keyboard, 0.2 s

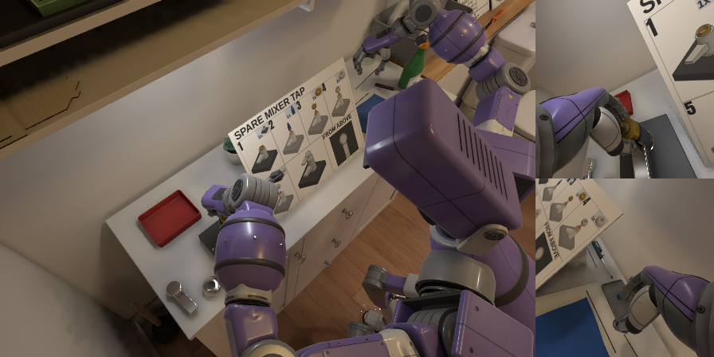R 315 667 890, 0 100 0, -98 0 20, 38, tips 15 20 124, 24 73 126, 7 74 125, -10 40 66. L -110 702 388, 1 100 0, 83 -1 -55, 37, tips 14 -19 124, 23 -71 125, 6 -71 125, -10 -42 57. Camera 825, -1 82 57, 100 2 0

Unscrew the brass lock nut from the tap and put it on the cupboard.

L> q23 x16 thumb 0 -3 -1 index 0 1 0 middle -1 1 0
